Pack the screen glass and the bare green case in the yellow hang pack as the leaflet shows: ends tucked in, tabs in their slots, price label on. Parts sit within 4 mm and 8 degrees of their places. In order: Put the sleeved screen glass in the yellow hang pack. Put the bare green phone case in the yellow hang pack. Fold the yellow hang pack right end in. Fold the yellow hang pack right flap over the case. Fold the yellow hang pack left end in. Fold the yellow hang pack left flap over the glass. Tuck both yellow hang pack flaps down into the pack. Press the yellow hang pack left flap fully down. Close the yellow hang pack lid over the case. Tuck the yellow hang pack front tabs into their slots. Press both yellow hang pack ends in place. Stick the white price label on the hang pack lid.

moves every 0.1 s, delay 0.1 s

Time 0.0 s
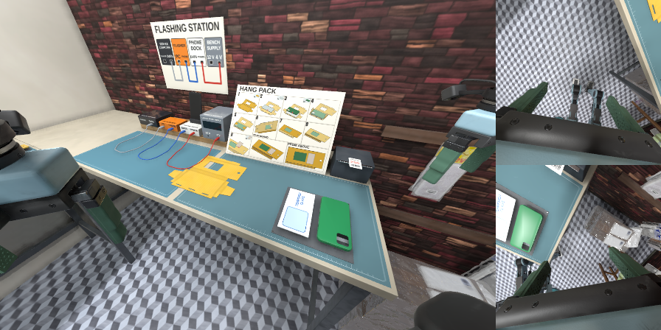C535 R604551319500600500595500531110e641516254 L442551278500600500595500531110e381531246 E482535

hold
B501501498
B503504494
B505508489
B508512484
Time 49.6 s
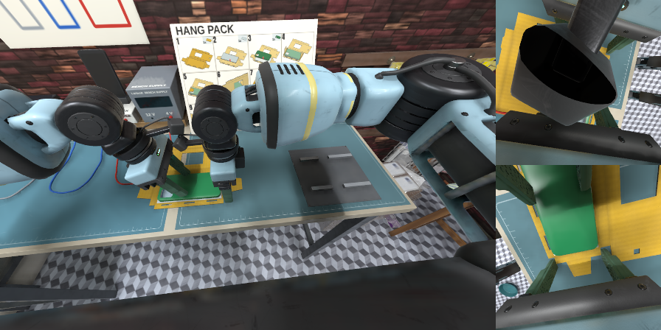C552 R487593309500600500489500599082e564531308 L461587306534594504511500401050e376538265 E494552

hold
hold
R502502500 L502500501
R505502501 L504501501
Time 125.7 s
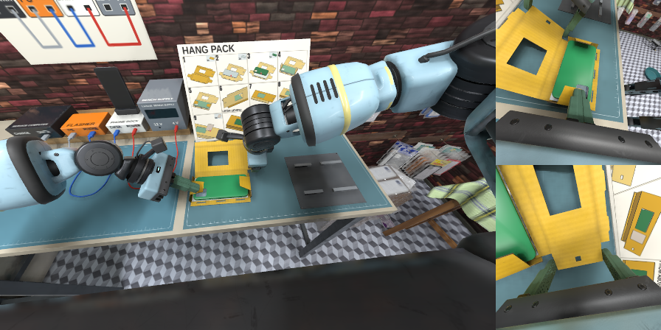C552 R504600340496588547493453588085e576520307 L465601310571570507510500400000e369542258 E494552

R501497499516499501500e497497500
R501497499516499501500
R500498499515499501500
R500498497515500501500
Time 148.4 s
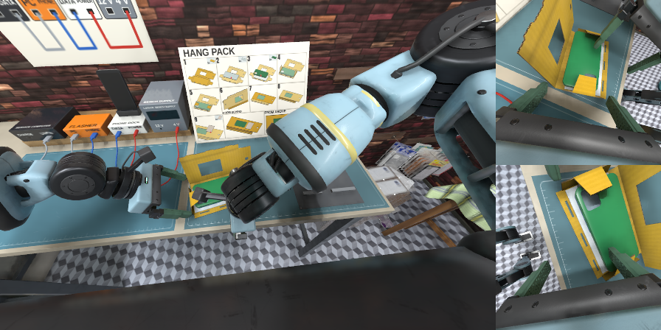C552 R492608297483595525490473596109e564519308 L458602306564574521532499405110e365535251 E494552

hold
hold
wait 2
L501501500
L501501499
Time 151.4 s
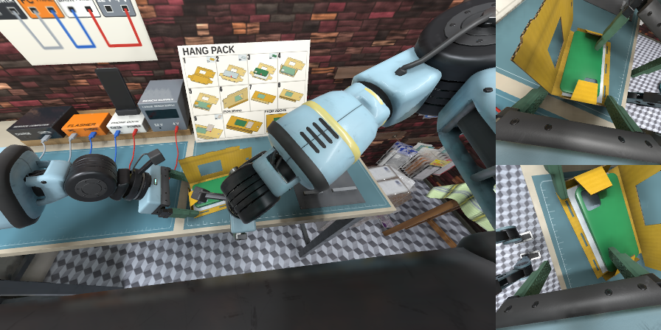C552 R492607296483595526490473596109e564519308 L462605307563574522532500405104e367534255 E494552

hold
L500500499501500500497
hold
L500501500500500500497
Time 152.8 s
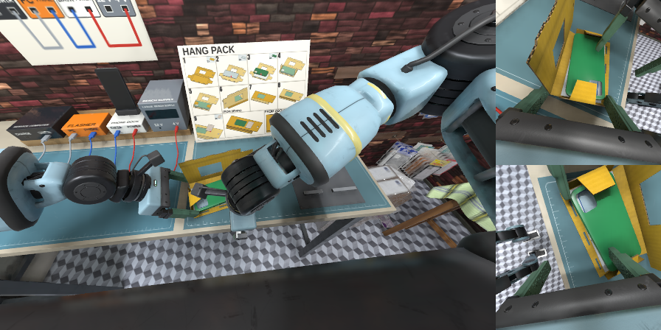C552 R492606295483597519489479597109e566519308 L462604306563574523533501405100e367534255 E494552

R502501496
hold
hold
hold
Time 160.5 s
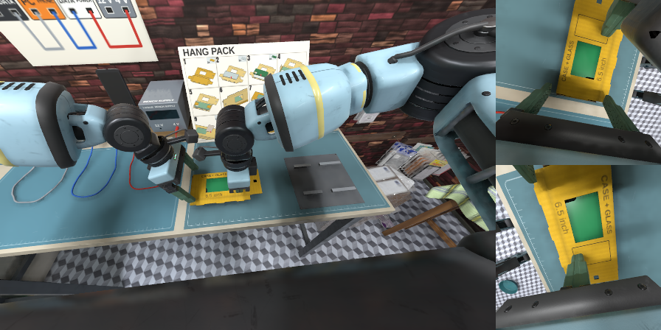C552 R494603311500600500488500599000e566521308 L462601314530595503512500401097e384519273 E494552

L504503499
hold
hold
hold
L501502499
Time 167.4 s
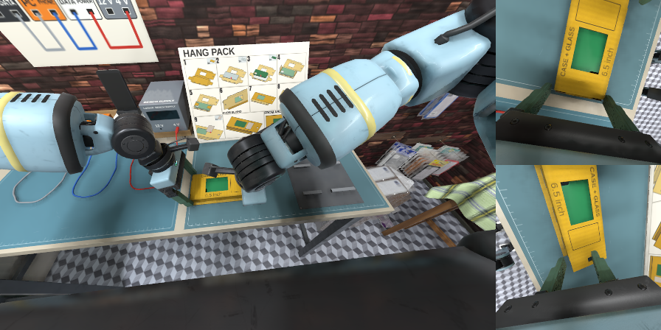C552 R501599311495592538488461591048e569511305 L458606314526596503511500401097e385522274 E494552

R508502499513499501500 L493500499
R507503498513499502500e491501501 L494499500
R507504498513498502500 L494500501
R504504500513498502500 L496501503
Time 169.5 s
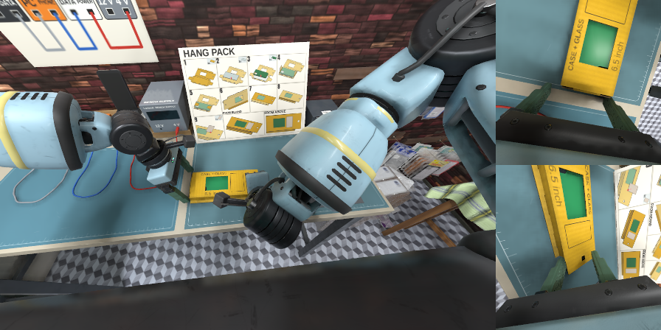C552 R503602314488571570487429569048e561515307 L455607317526597502511500401097e384522274 E494552

R496500500
hold
L503500501
hold
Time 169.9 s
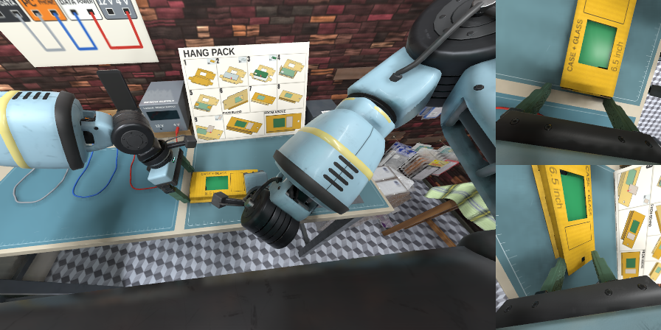C552 R502602314488571570486429569048e560515307 L456607317525597502510500401097e385522274 E494552

hold
L503500501500499501500
L503500501500499503500
L502501501500498505500
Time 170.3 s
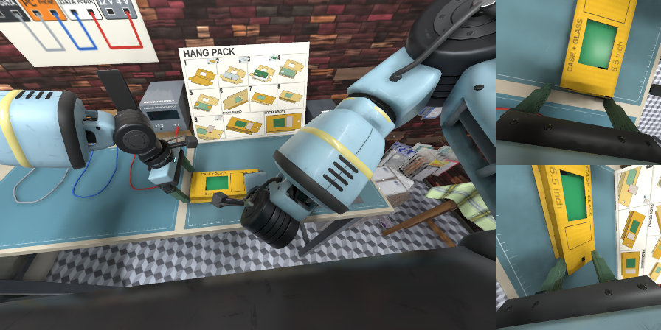C552 R502602314488571570486429569048e560515307 L456607317523597502510500400097e386522275 E494552

L502502501500498506500
L503502500499499507500e516491510
L503502500499499508500
L503501501499498509500
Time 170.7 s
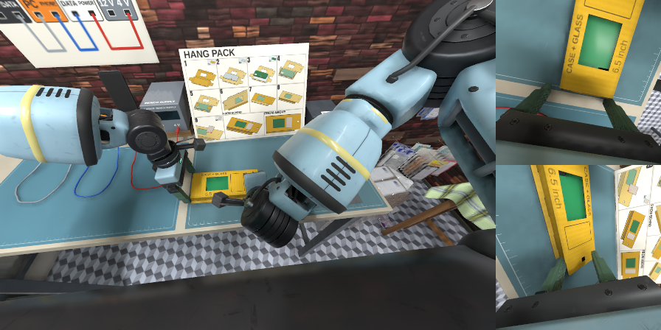C552 R502604315488571570486429569049e560517307 L456609318512599501510500400097e390521278 E494552

L503502500499498508500
L503499501500499507500
L503500500500499506500
L503500500500498504500
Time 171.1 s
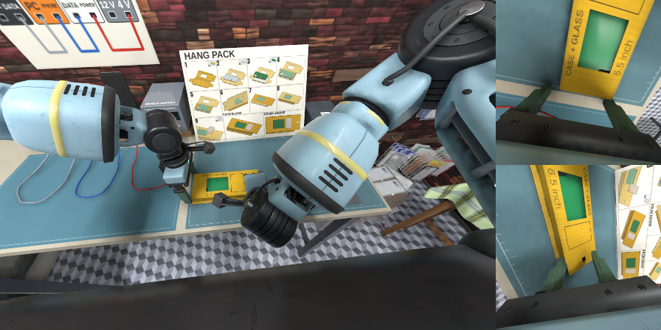C552 R502604315488571570486429569048e560517307 L456610318500600500510500400097e397518282 E494552

L503500500500498502500
hold
hold
R498500500 L502499501
R499500500 L501499501
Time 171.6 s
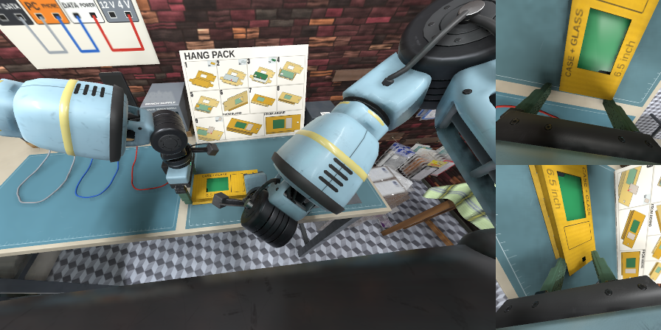C552 R502604315488571570486429569048e560517307 L456610317496600499510500400097e400518284 E494552

R501500500 L499498501
R502499499 L497497500
R504499497 L495496500500499500500
R505499495 L493494500
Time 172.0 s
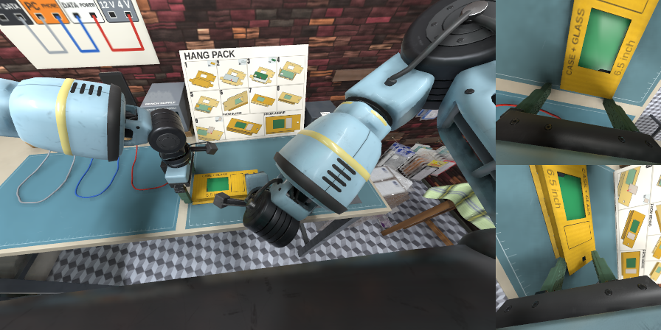C552 R503604314487571570487429569048e561517307 L455610318496600500511500401097e399517283 E494552

R506498493 L492489500
R506495492 L492486499
R506491494497503502500 L494488499500500499500
R506486498494506503500 L496491499500500497500
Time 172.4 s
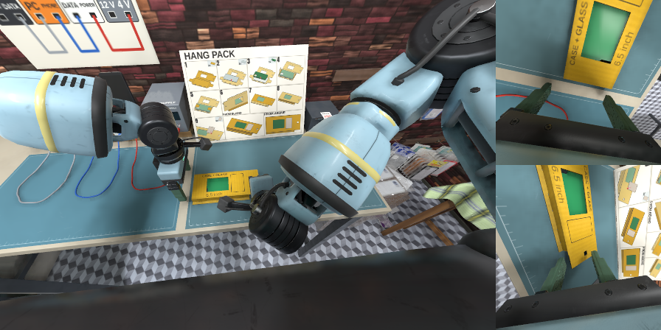C552 R505603311487571570487429569048e562516307 L452605317496600499511500401097e396515281 E494552

R509481499492509504500 L495490498500500495500
R511477499490511505500e528481491 L494488498501500494500
R513477500489512506500 L494487498501500493500e484497486
R515480501489513506500 L495487497501500493500
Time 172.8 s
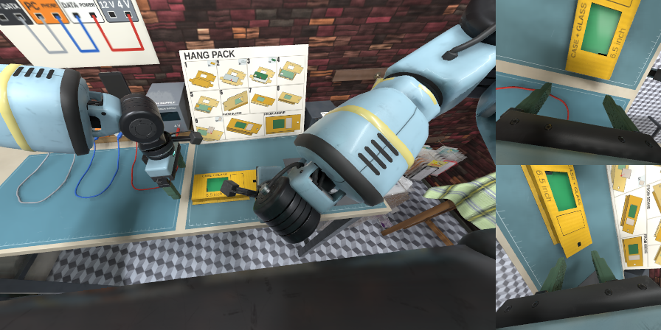C552 R509595311491578562500437578048e572510305 L450601317503600500511500401097e390515276 E494552

R517483503490514505500 L495486498501500493500
R518485505491514505500 L495487498500500493500
R519487509492514505500 L496488498500500493500
R521487512492515505500 L496489498501500494500
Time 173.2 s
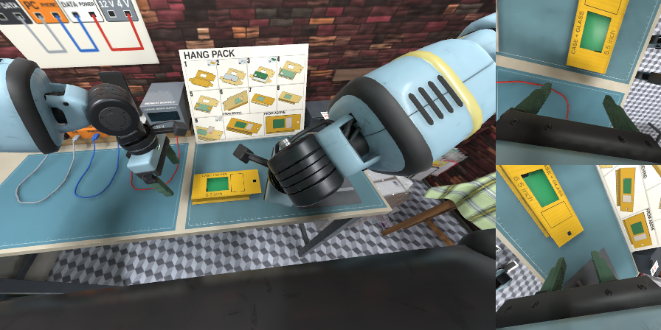C552 R516587312496586551522451584048e586505300 L447594316514599501511500401097e383514270 E494552

R523487515492515504500 L497491499501500496500
R524487517492515504500e528499487 L498494500500500497500
R525489520492515505500 L499497500
R525490521493515505500
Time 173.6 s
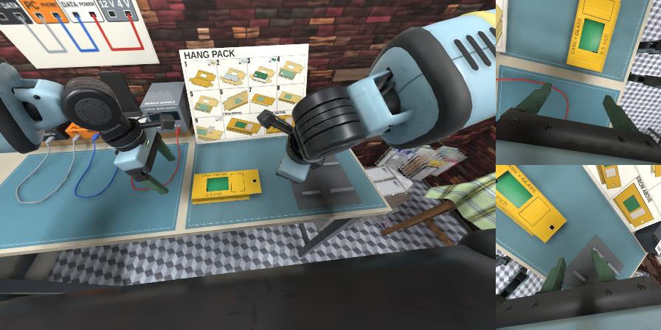C552 R526581318500591541544463582048e599506295 L446591315521598502511500401097e379515265 E494552

R525492523492515505500
R525492525492515505500
R526494525492515505500e515505492
R527495525493514504500
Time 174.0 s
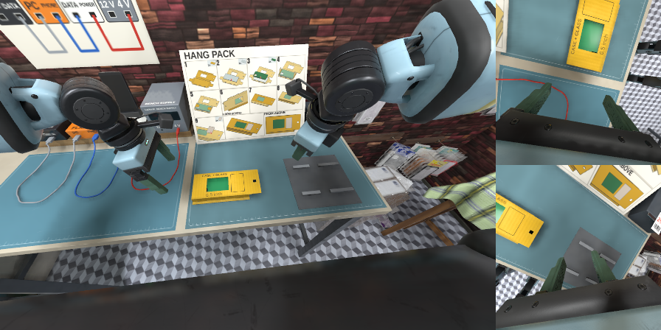C552 R537577328500596529564477573048e609509291 L446590315521598502511500401097e379515265 E494552

R526496527493514504500
R526499527492515505500
R526500528493516504500
R527501529494516502500
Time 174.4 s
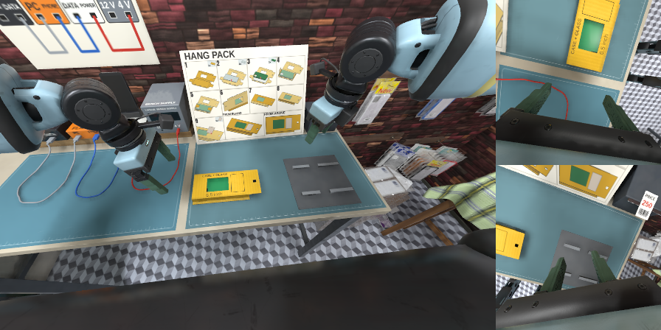C552 R548576340498598518580491559048e614512289 L446591315521598502511500401097e379515266 E494552

R528502531495516500500e495503505
R529504535495516500500
R530504538495516500500
R529505538495516501500
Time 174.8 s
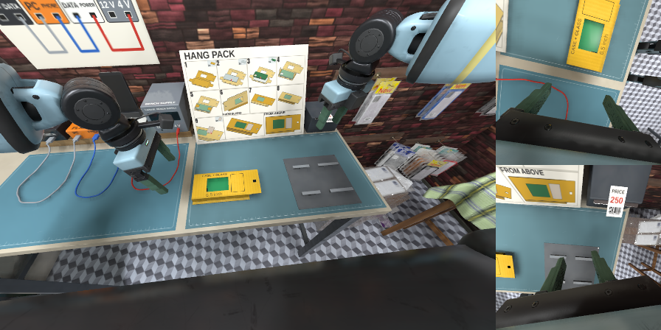C552 R561577354500600509592497539048e612515291 L446591315521598502511500401097e379515266 E494552

R526506537496515500500
R522507534497513500500e476508517
R516506526498510500500
R511503518499506500500
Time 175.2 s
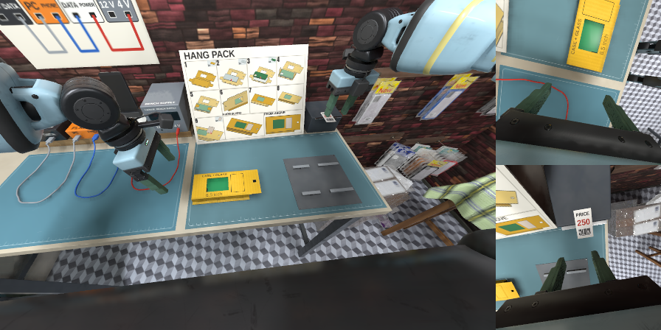C552 R572579369500600502598500517048e603519298 L446590315521598502511500401097e379515265 E494552

R506500509499503500500
R502501503
hold
hold
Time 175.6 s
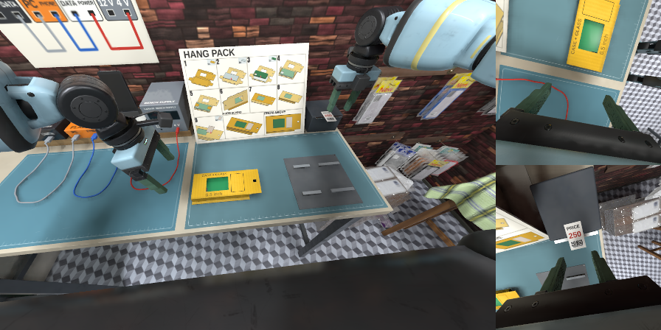C552 R575579374499600500599501511048e599520301 L446590315521598502511500401097e379515265 E494552

R501504502
R501509504
R500515504
R500517504
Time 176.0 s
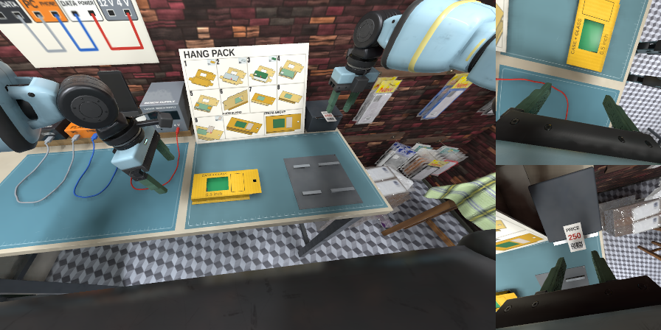C552 R575581375500600500599500511048e598522301 L446590315521598502511500401097e379515265 E494552

R500520503
R499519503501499500500
R499514502
R500508500
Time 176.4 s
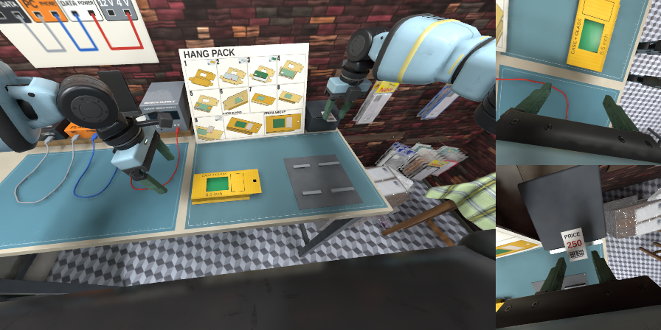C552 R575589376500600500599500512048e597526303 L446590315521598502511500401097e379515265 E494552

R500504500
R500502500
hold
hold
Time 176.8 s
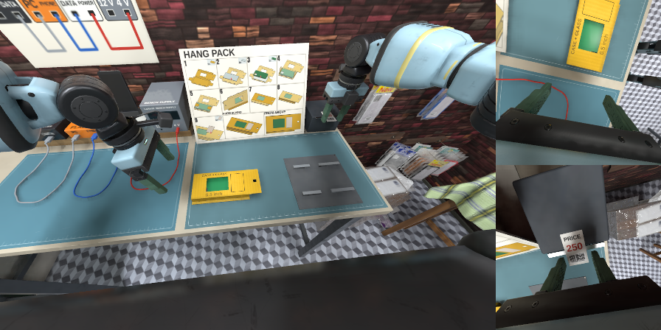C552 R575592376500600501599500512048e597527303 L446590315521598502511500401097e379515265 E494552

R500500500500500500497
hold
R500500500500500500497
hold
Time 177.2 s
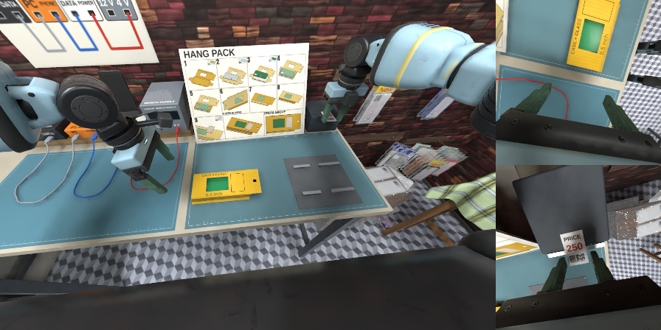C552 R575592376500600501599500512042e597527303 L446590315521598502511500401097e379515265 E494552

R500500500500500500497
hold
R500500500500500500497
hold
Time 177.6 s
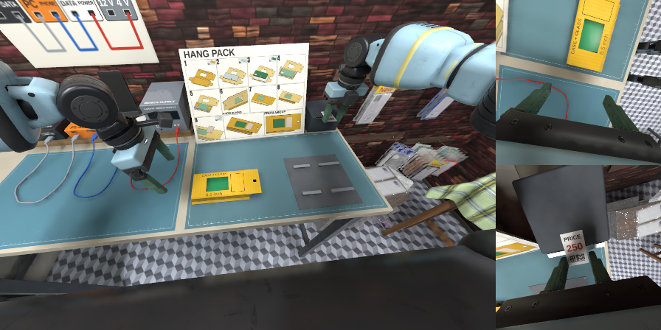C552 R575592376500600501599500512036e597527303 L446590315521598502511500401097e379515265 E494552

R500500500500500500497
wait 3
R500499499
R500498498
R500497497
R501497497
